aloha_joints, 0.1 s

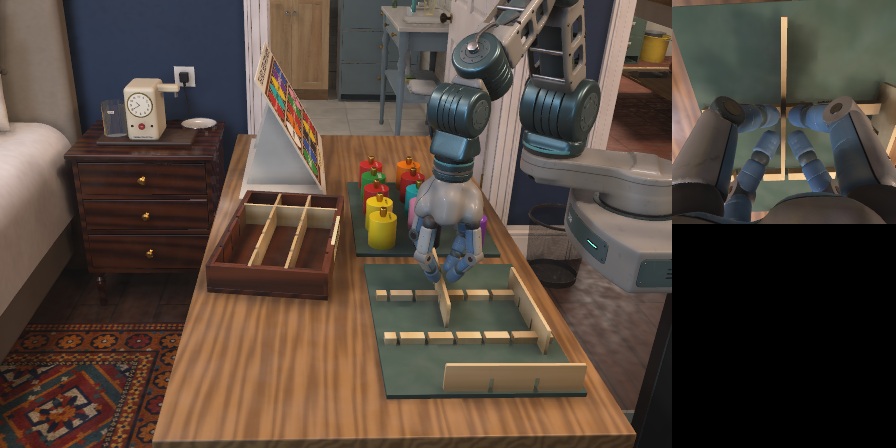R joints 24 -69 19 115 0 46 -87, 458 182 65, 0 0 -100, -68 73 0, 21, tips 0 -20 157, 20 0 157, 0 20 157, -20 0 157. Torso joints 595. Base. Camera 684 1111 585, -5 -90 -43, -100 4 2
[0.412, -1.204, 0.338, 2.011, 0.002, 0.797, -1.527, 0.13, 0.000, -0.020, 0.157, 0.020, 0.000, 0.157, 0.000, 0.020, 0.157, -0.020, 0.000, 0.157, 0.595, 0.000, 0.000, 0.000]

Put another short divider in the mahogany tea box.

[0.447, -1.247, 0.384, 1.993, 0.004, 0.767, -1.519, 0.10, 0.000, -0.019, 0.157, 0.021, 0.000, 0.157, 0.000, 0.021, 0.157, -0.021, 0.000, 0.157, 0.595, 0.000, 0.000, 0.000]
